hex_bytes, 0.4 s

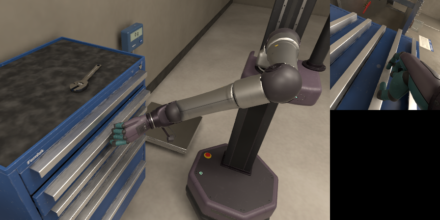R -155 598 631, -86 34 38, -40 0 -92, 23, tips 16 21 107, 16 74 108, 6 44 74, -10 41 66, -21 39 60. Camera 659, 3 61 79, 100 -5 0

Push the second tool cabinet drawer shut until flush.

7B68018A6800800800C0D800800800800800800800800800800800800800800800
